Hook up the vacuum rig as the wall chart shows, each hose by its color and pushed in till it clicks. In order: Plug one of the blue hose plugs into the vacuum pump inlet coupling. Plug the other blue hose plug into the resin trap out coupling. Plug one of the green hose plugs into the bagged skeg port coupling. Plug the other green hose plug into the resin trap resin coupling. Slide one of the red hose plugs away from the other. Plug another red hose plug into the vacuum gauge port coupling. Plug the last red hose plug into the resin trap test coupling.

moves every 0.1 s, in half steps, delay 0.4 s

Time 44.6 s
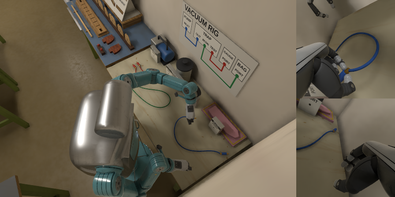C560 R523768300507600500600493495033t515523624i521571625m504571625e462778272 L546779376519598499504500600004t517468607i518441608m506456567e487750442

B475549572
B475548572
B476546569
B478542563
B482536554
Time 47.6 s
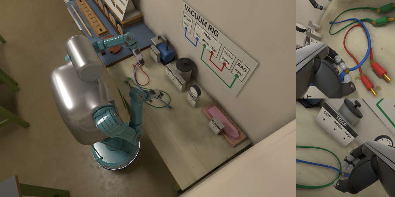C560 R492768405506600503587493548033t515523624i521571625m504571625e456778348 L468784498516598509450500587004t518468607i518441608m506456567e382748509

hold
L501500498
hold
hold
hold
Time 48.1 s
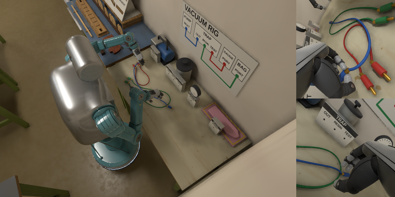C560 R492768405506600503587493548033t515523624i521571625m504571625e456778348 L468784498516598509450500587004t518468607i518441608m506456567e382748509

L506500506
L511500508
L517500511
L520500513
L522500514
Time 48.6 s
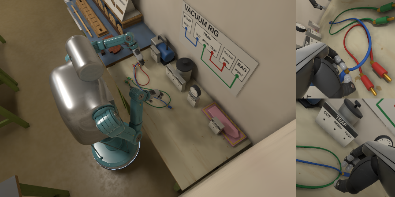C560 R492768405506600503587493548033t515523624i521571625m504571625e456778348 L468784497516598509450500587004t518468607i518441608m506456567e382748509

L524500515
L526500516
L527502514
L526502516
L526500516
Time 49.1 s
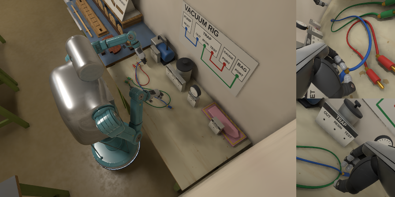C560 R492768405506600503587493548033t515523624i521571625m504571625e456778348 L473784500516598509450500587004t518468607i518441608m506456567e387748508

L524500515
L523502512
L519502512
L513500509501500498500
L507500504
